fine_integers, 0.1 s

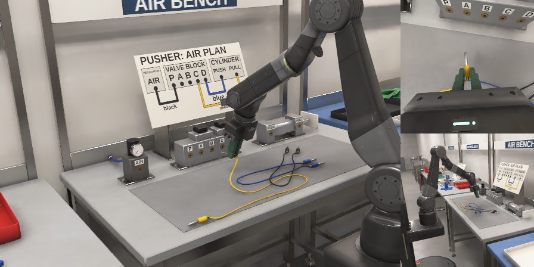R 572 101 75, 33 9 -94, 24 -97 -1, 13. Base. Camera -533 928 583, 80 -51 -30, -55 -83 -5
57214,10053,7508,-30233,-3724,-5271,1261,0,0,0

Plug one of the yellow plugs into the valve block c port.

61144,6221,6595,-30814,-847,-5385,0,-3,0,0
